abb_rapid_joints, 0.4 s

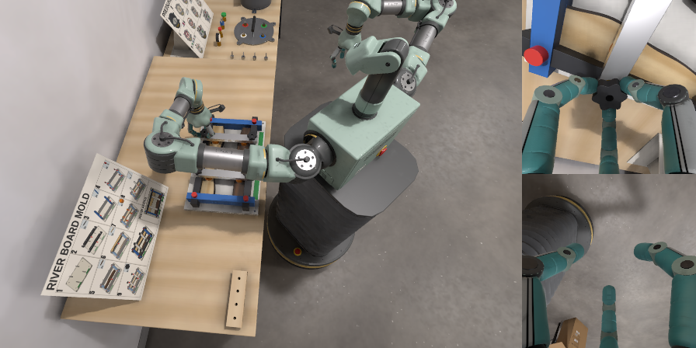R joints 120 76 -110 132 -115 113 -56, 334 -354 170, 0 0 -100, -29 -96 0, 64, tips 0 -40 147, 35 20 147, -35 20 146. L joints 108 52 -116 106 -109 90 -147, 477 297 100, 0 1 -100, -99 -15 0, 28, tips 0 22 146, 18 -11 146, -19 -11 147. Torso joints 375. Base. Camera -154 519 1002, 34 -27 -90, -65 -76 -1
T_ROB_R: MoveAbsJ [120.4,76.0,-109.9,131.6,-115.2,112.7,-55.7], vmax, fine, tool0;
T_ROB_R: g_MoveTo 64.0;
T_ROB_R: Set_thumb [0.0,-40.0,146.9];
T_ROB_R: Set_index [34.7,20.0,146.8];
T_ROB_R: Set_middle [-34.7,20.0,146.5];
T_ROB_L: MoveAbsJ [108.1,51.6,-116.5,106.0,-109.4,90.2,-147.0], vmax, fine, tool0;
T_ROB_L: g_MoveTo 27.9;
T_ROB_L: Set_thumb [0.0,22.4,146.4];
T_ROB_L: Set_index [18.1,-11.5,145.7];
T_ROB_L: Set_middle [-19.1,-10.9,146.7];
Set_torso [375.3];
Set_base [0.0,0.0,0.0];

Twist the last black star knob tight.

T_ROB_R: g_MoveTo 63.9;
T_ROB_R: Set_thumb [0.0,-40.8,146.4];
T_ROB_R: Set_index [35.1,20.2,146.5];
T_ROB_R: Set_middle [-35.2,20.4,146.5];
T_ROB_L: MoveAbsJ [108.5,51.5,-117.1,105.8,-108.4,89.4,-157.5], vmax, fine, tool0;
T_ROB_L: g_MoveTo 12.9;
T_ROB_L: Set_thumb [0.0,5.6,138.7];
T_ROB_L: Set_index [0.0,1.1,134.8];
T_ROB_L: Set_middle [1.6,2.6,135.5];
Set_base [0.1,-0.2,0.0];
